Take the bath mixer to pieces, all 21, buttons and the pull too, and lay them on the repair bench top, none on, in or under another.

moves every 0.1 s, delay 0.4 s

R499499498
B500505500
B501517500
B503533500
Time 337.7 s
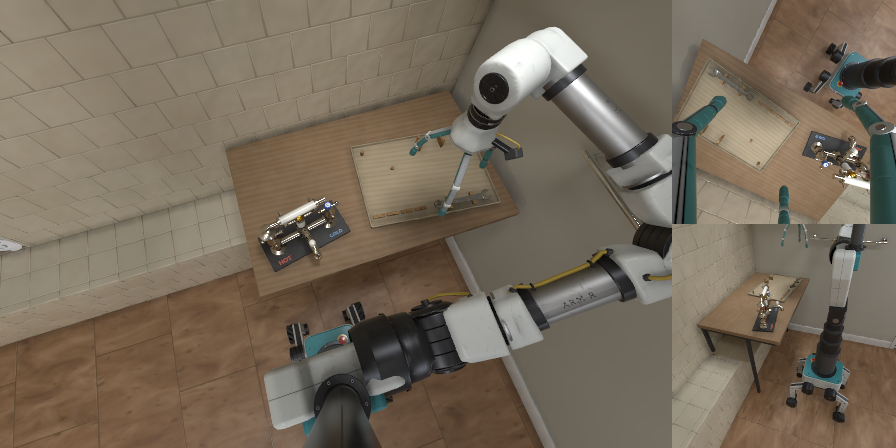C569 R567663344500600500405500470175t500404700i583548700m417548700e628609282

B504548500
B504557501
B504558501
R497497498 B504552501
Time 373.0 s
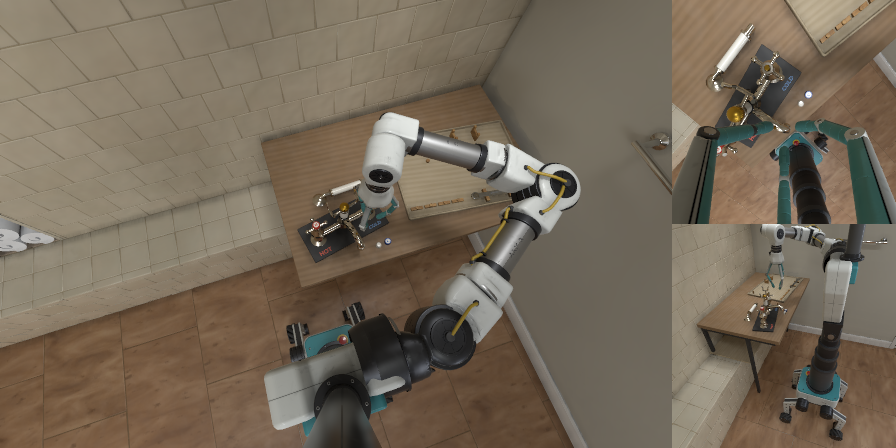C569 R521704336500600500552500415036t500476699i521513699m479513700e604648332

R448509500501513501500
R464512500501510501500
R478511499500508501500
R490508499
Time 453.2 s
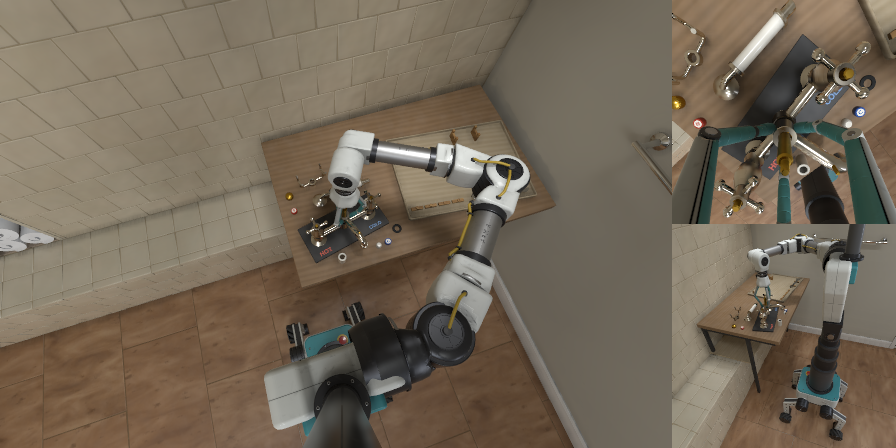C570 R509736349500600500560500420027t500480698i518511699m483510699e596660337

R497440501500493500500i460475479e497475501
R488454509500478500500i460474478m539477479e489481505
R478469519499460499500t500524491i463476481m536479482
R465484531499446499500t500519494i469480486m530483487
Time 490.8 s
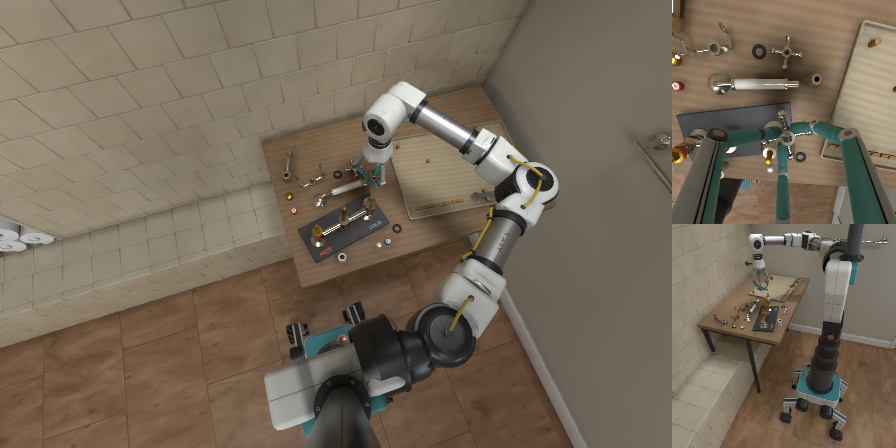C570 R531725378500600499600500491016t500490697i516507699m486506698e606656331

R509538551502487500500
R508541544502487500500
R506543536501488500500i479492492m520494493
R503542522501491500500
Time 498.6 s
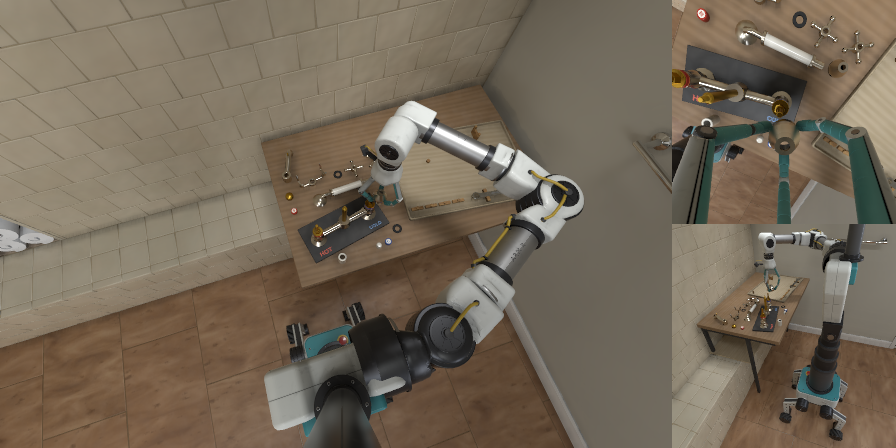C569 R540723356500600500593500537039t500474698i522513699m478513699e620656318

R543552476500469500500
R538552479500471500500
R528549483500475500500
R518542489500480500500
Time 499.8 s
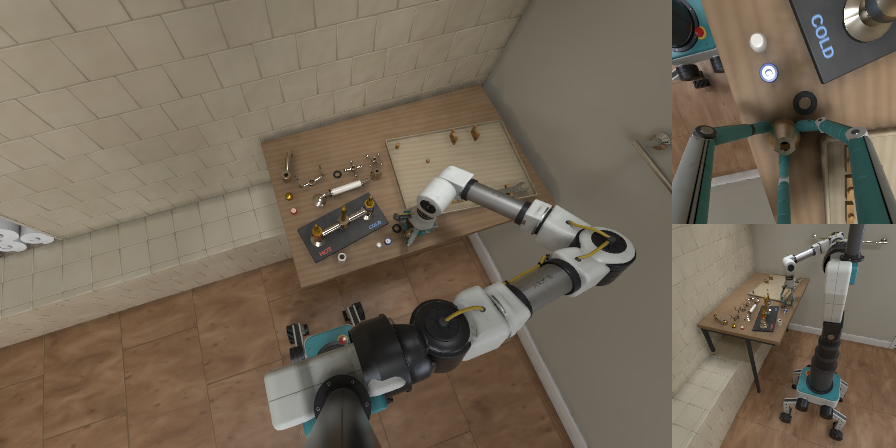C569 R568762341500600499543501590039t500474698i522513699m478513699e636658293

Rt500499500i501500500m499500500
Rt500499500i501501500m499501500
Rt500499500i501501500m499501500
Rt500498500i502501500m498501500
Rt500495500i504502500m496502500
Ri504502500m496502500
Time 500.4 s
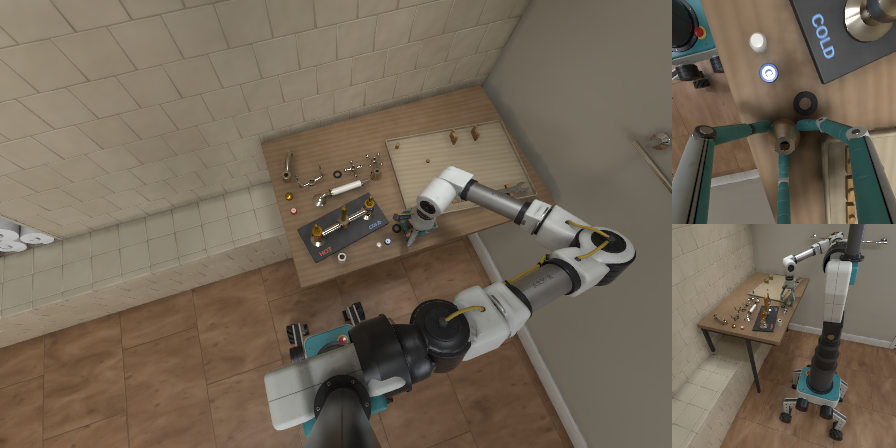C569 R568762341500600500543501590042t500473699i524514699m476514699e636658293

Rt500497501i503502500m497502500
Rt500498501
hold
hold
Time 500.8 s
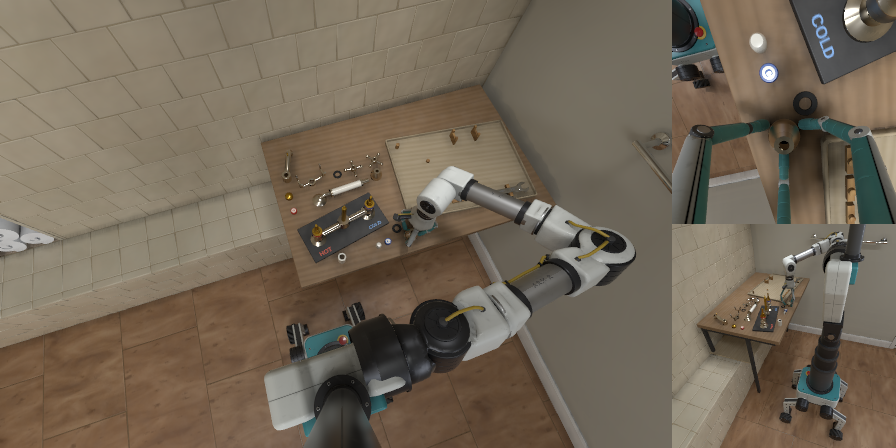C569 R568762341500600500543501590051t500468699i528516699m472516699e636658293

R499498499
R500492499
R499483499t500503500i498499500m502499500
R500470499t500505500i493496500m504498500
R501461500501503500500t500505500i496498500
R511461504500516499500t500505500i496498500m504498500
R522466509500531500500t500505500i497498500m504497500
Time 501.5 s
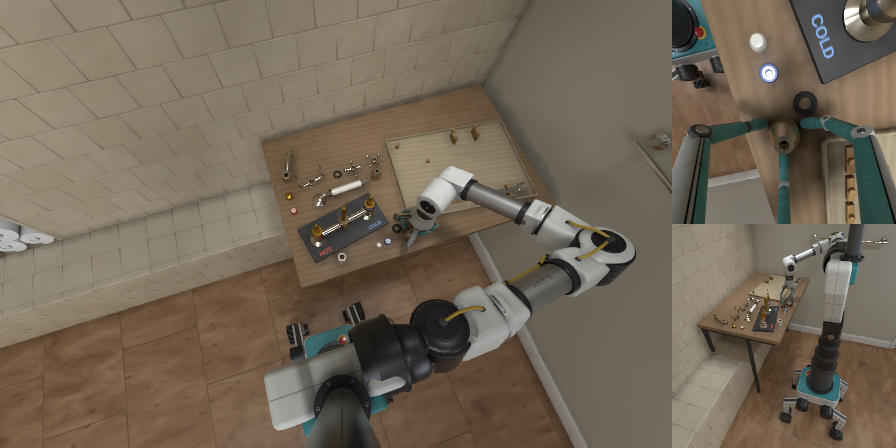C569 R568761341500600500543501590054t500466700i529517699m471517699e636658292

R538477517500543500500m504497500
R550485522500549500500t500504499i495497499m505497499
R558491526500549500500t500511497i486492496m514492496e508496479
R561495527500548499500t500500501i500500501m500500501e506498482
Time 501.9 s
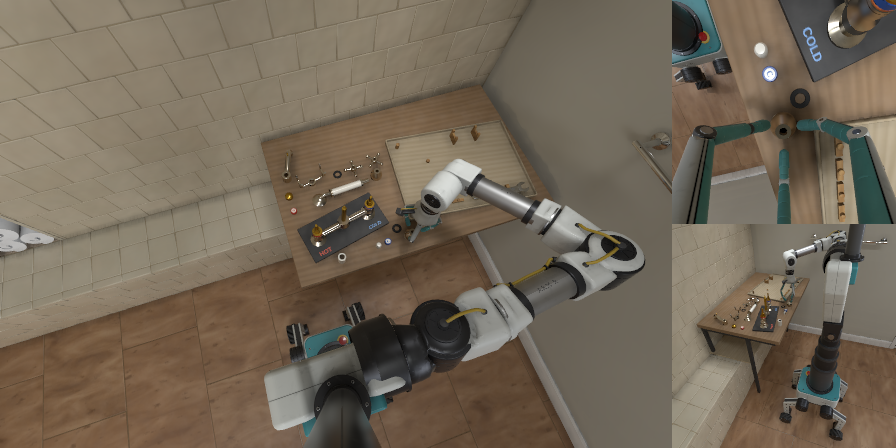C569 R570749343500600500551500586042t500473700i523514699m476514699e638655288

R561498527500546499500t500496502m496502502e505499487
R561499527500545499500t500494501m493504502e503499492
R561501527500544500500e501500497
R561502527501544499500i501501500
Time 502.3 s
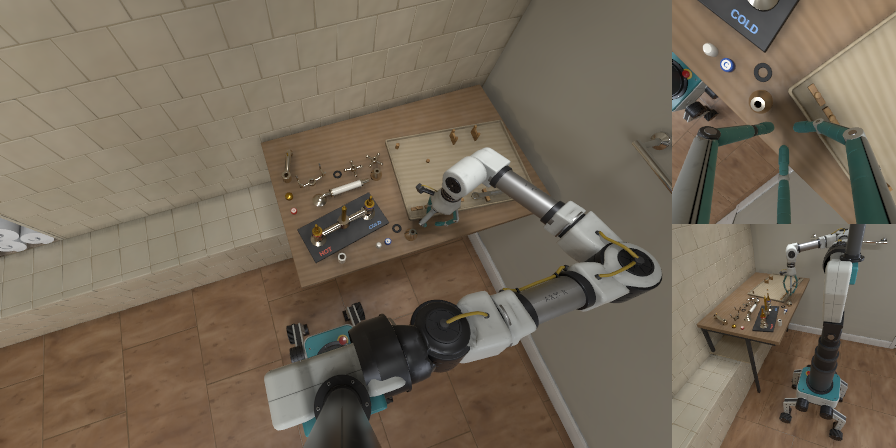C569 R586744350500600500588501547019t500483698i513507697m486508697e641653281

R561504527501544499500
R561504527501544499500
R561505527501544499500
R560506527501544499500
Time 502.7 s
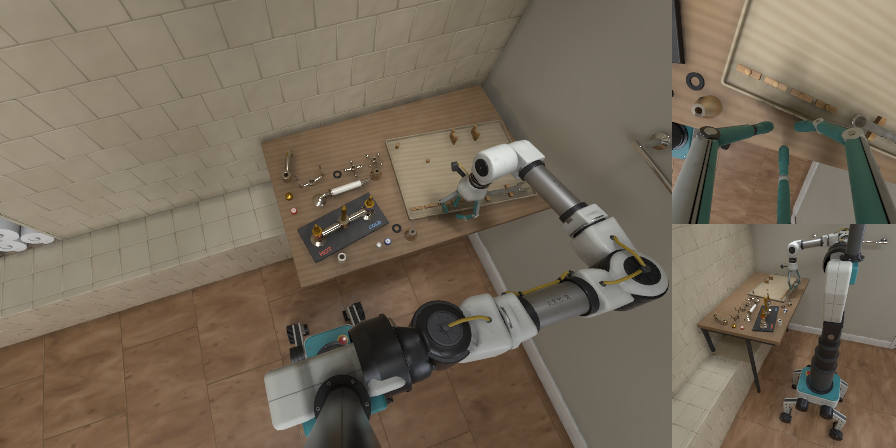C569 R606745360499600499600501497034t500476699i520511700m480512699e641653280

R560507527501545499500
R558508526501547499500
R553508523500546499500
R544508519500544499500
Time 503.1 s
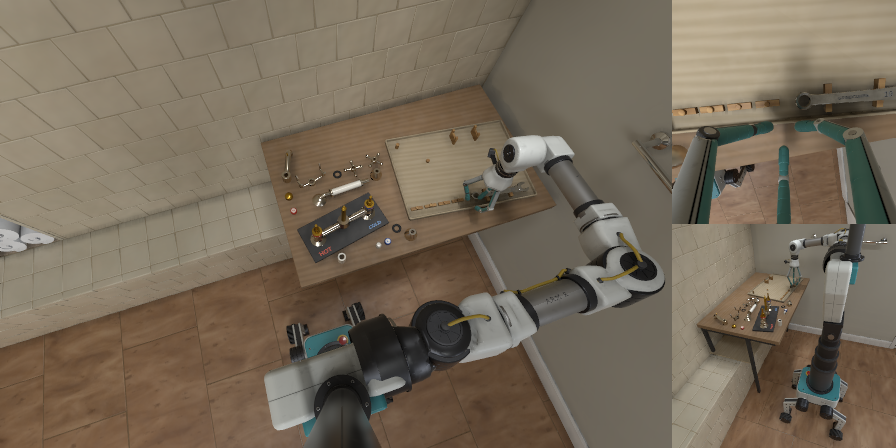C569 R624746368499600499589500453035t500476699i521512700m479512699e640654282

R530509513500534499500
R516509507501524498500
R506506502501513498500
hold
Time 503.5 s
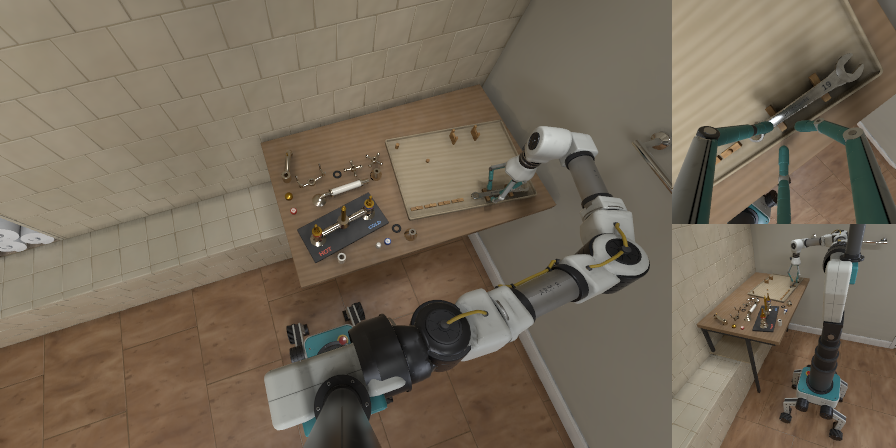C569 R646750378499600499547500412035t500476699i521512700m479512699e636657292

hold
hold
hold
R498500499500501500500
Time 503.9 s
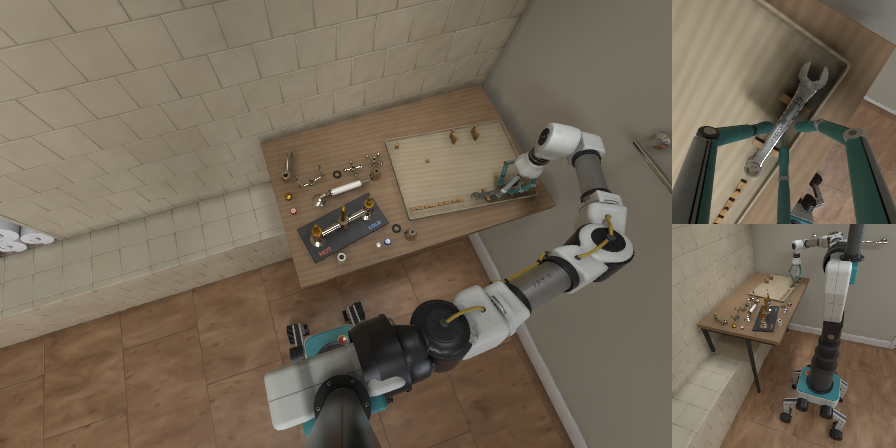C569 R652753381500600500521500402035t500476699i521512700m479512699e635658295

R498503500
R497505500
R498505500
R498505499
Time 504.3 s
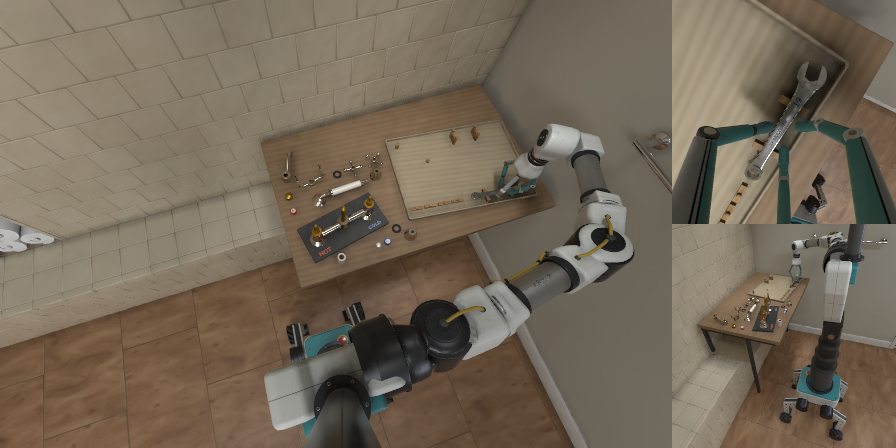C569 R652753381500600500520500402035t500476699i521512700m479512699e635658295

R499504499
R499505499
R499505498
R499505498
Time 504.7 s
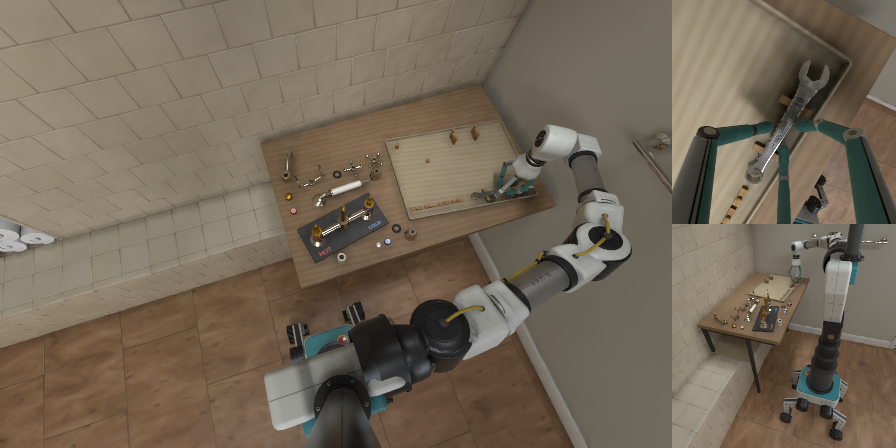C569 R652755381500600500519500402035t500476699i521512700m479512699e634659295

R499504498
R499504499
R499505499
R499505499
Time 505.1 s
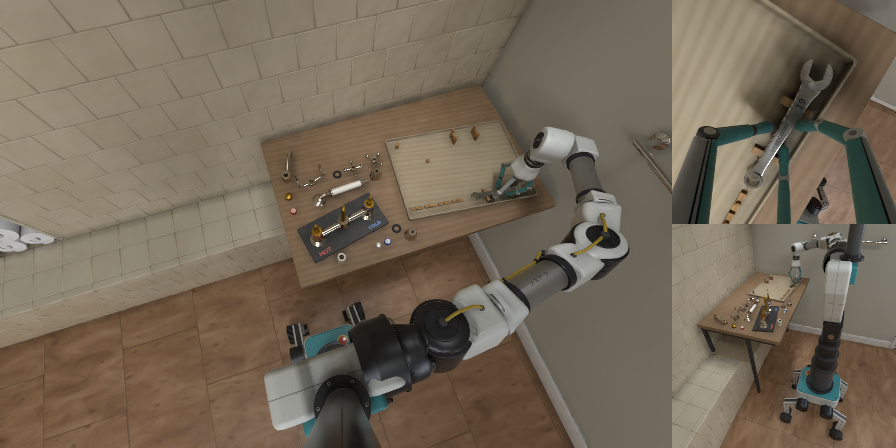C569 R652758381500600500519500402035t500476699i521512700m479512699e634659296

R499505498
R499504498
R499498498
hold
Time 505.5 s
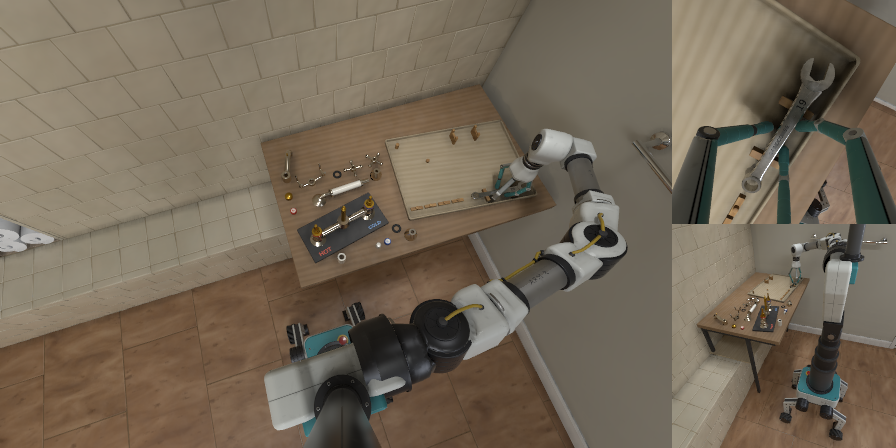C569 R652760381500600500519500402035t500476699i521512700m479512699e634660297

hold
hold
hold
hold
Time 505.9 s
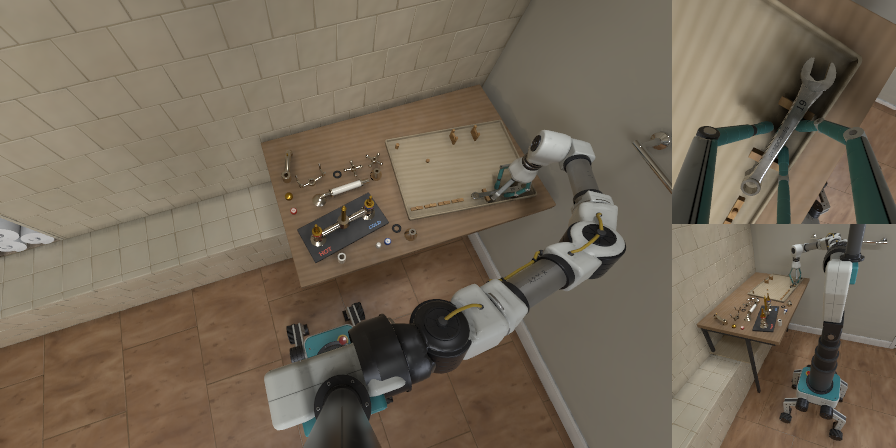C569 R652760382500600500519500402035t500476699i521512700m479512699e634660297

R501496498
R503494499
R504493499
R504493500
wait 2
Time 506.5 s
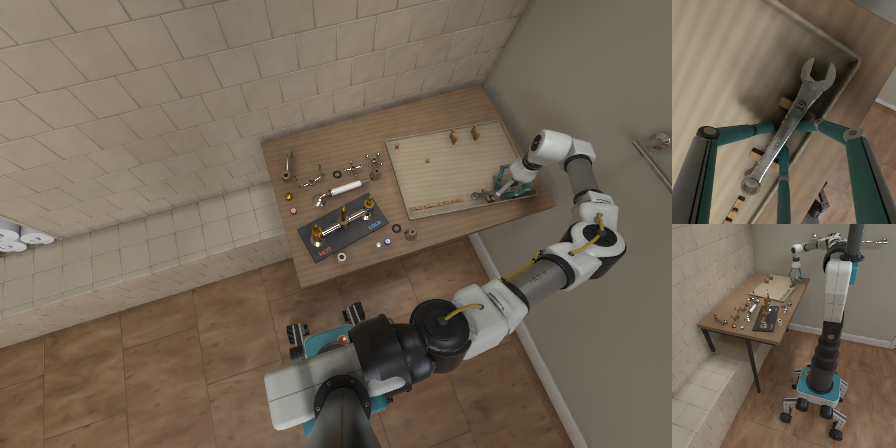C569 R652760381500600500519500402035t500476699i521512700m479512699e634660297

hold
Rt500502501i498498500m502499500
Rt500507501i496497500m507496500
Rt500509500i496497500m504498500
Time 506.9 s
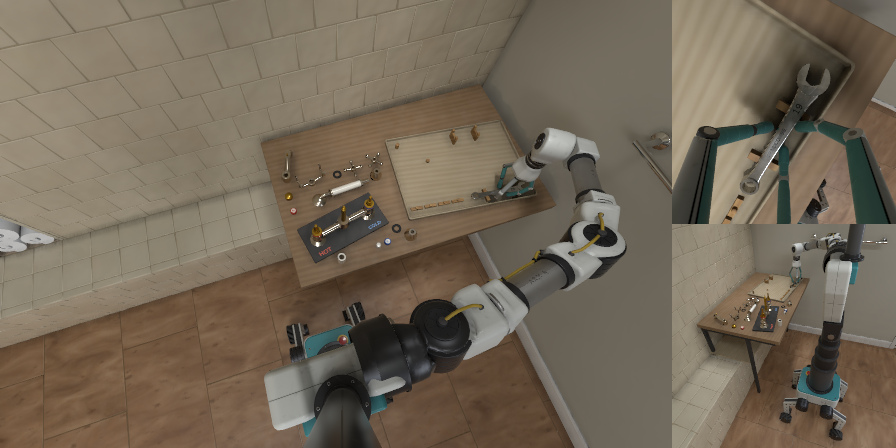C569 R654759382500600500519500402035t500476699i520512700m479512699e633660297

Ri495497500m504497500
Rt500501500i495496500m499500500
R499498498t500506498i494495498m506496498
Rt500517494i483488493m519488493
Rt500527489i473482486m530481486
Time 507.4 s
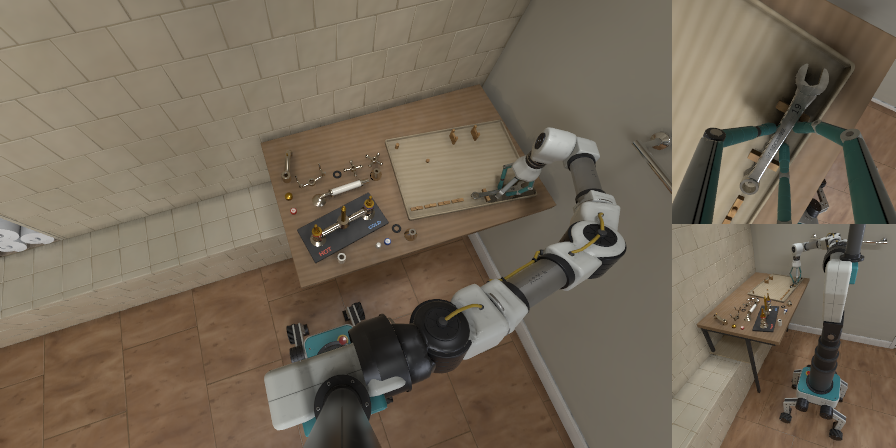C569 R654758382500600500519500402026t500481700i517511700m483510700e633660297

R499497498t500531487i472479484m528480485
R499494498t500528488i483480489m515480490
R499491498t500526490i480483489m518483490
R499488499i481483489
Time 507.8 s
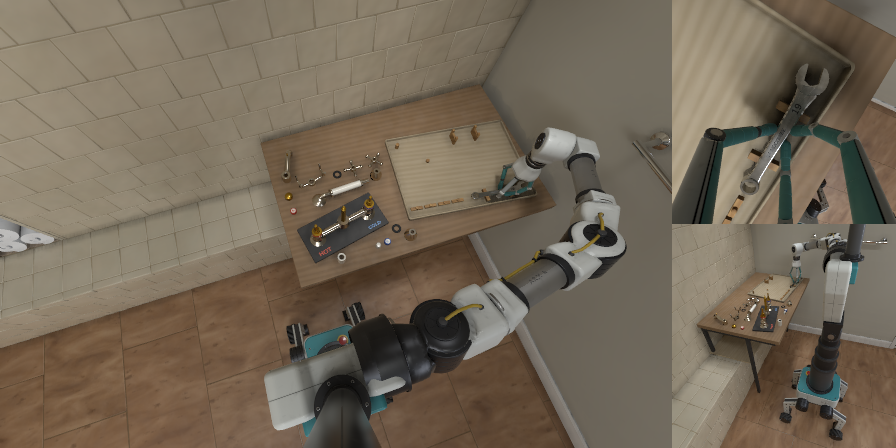C569 R653759382500600500519500402012t500483699i505509697m495509697e633660297

R499488499t500527489i480482488m520482488
hold
R499494498
Rt500528489i479481488m520481488
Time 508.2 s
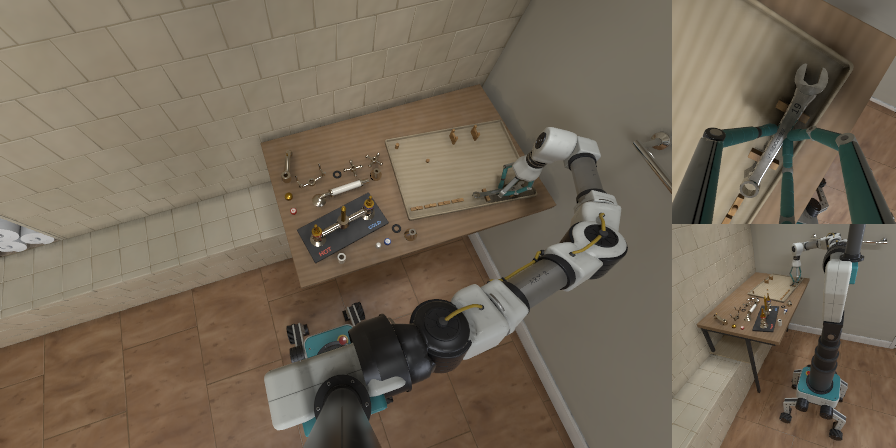C569 R653757382500600500520500402012t500483699i504509696m496509696e634660296

hold
hold
hold
hold
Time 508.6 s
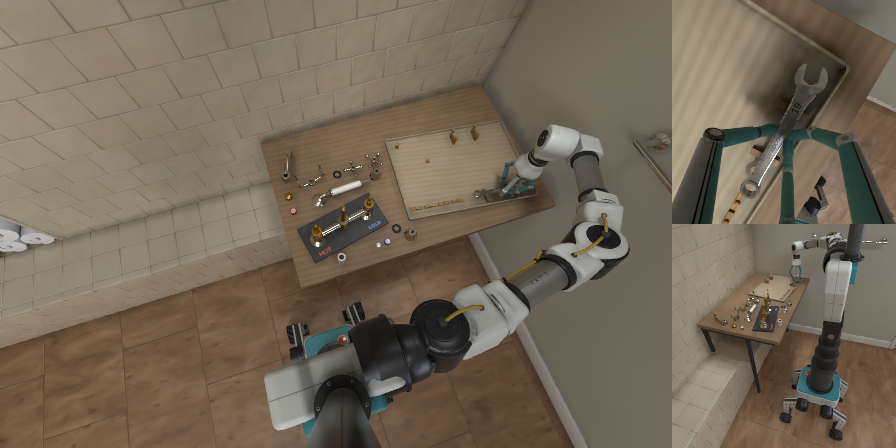C569 R653755382500600500519500402011t500483699i505509696m496509696e634659296

R494493496500497501500
R487488492500493502500
R472484486501484502500
R458484480501475502500
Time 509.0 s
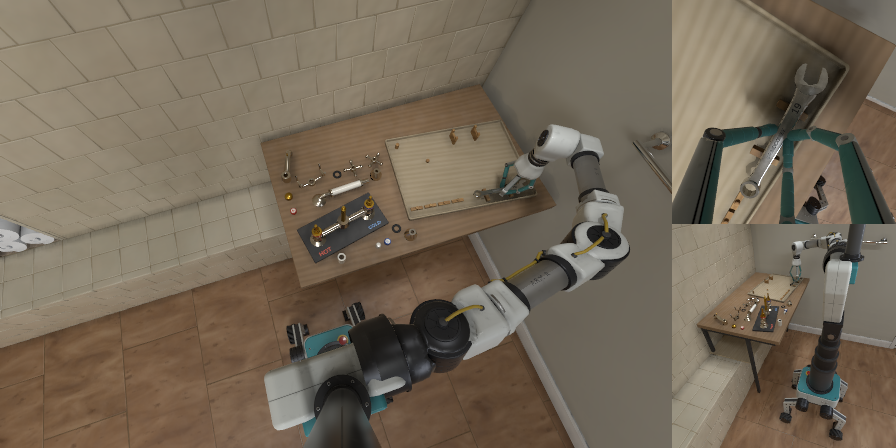C569 R653755382500600500519500402011t500483699i504509696m496509696e634659296

R445486478501468502500
R438488477500465503500
R435489478500464503500
R434489479500464503500
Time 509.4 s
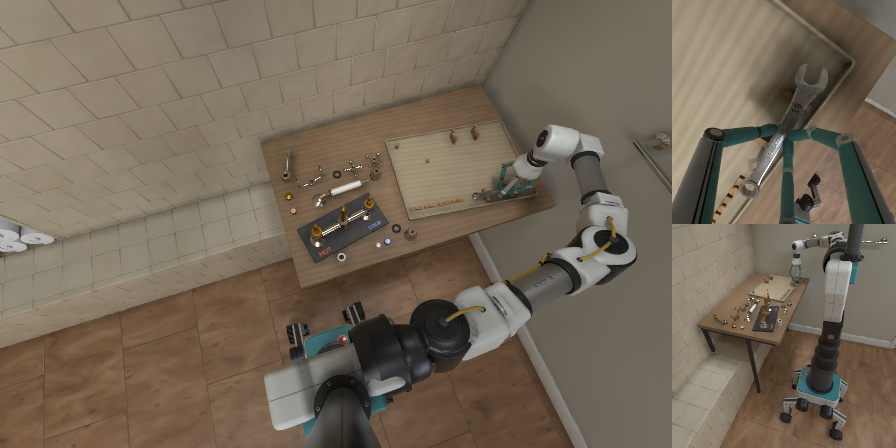C570 R646752378499600500534501406011t500483699i505509696m496509696e636657290

R434489479501465503500
R434490478501466503500
R435489477501468503500
R436489475501470503500
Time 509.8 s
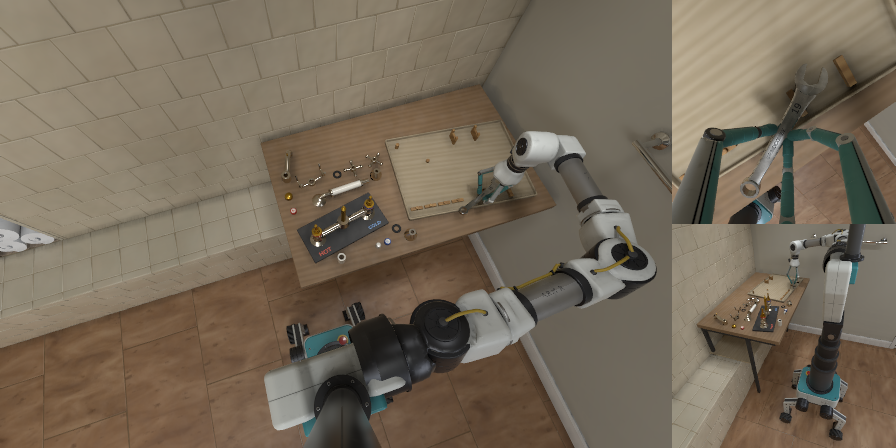C569 R626748371496600500568502427011t500483699i505509696m496509696e639654284

R437488473501472503500
R437488472502473503500
R438489469502475503500
R439489468502476503500
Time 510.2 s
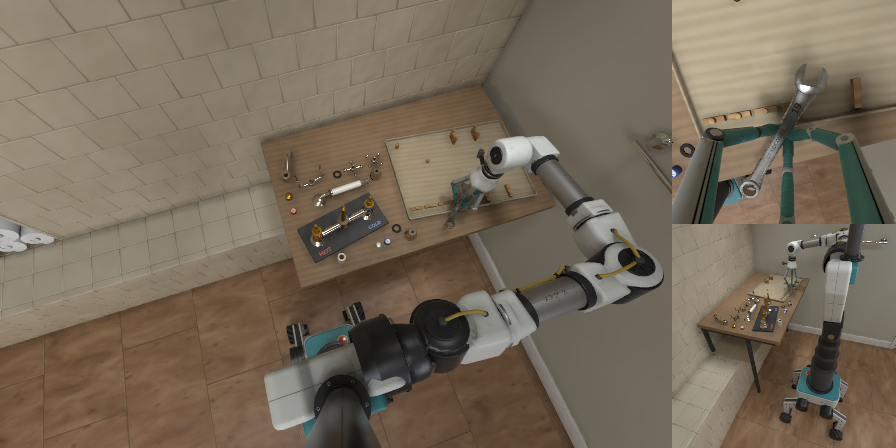C569 R604746364494600500591505458011t500483699i504509696m496509696e639653283

R440489467501478503500
R440489466501480503500
R440489465501481503500
R441489464501483503500
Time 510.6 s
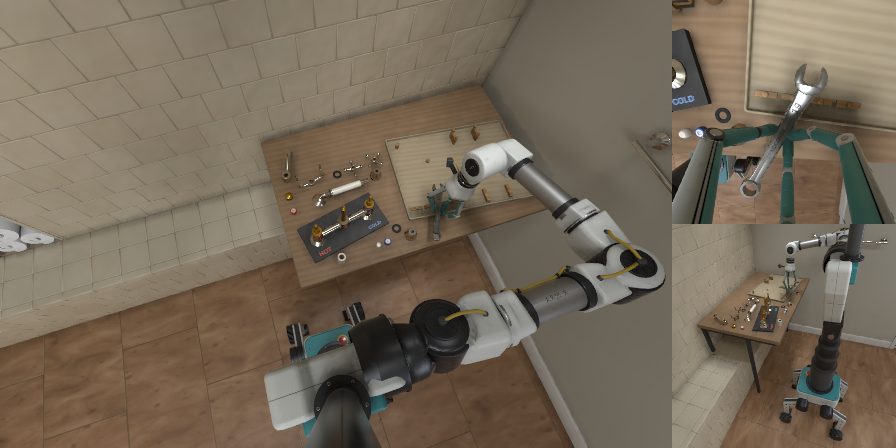C569 R584742355492600500599508487011t500483699i504509696m496509696e640653283

R441490465501484503500
R442492468501486502500
R445494474501490502500
R452496482e486508531
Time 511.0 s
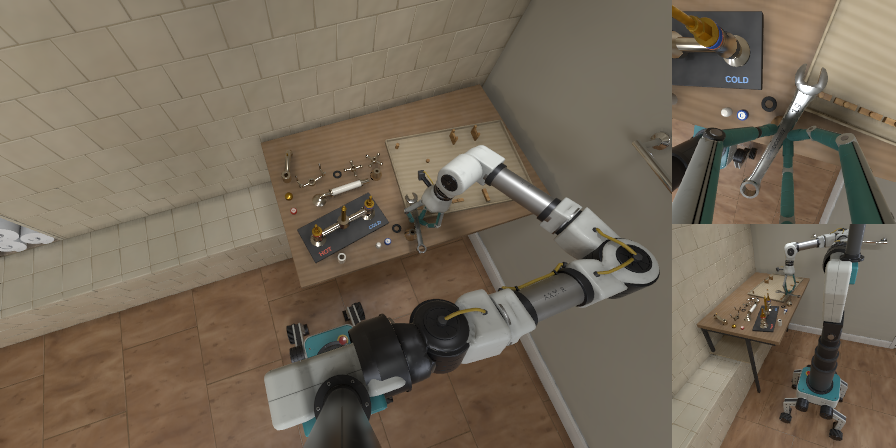C569 R564739343489599499599511510011t500483699i504509696m496509696e638654287

R465498492m519480488
R477499499
R488500502
hold
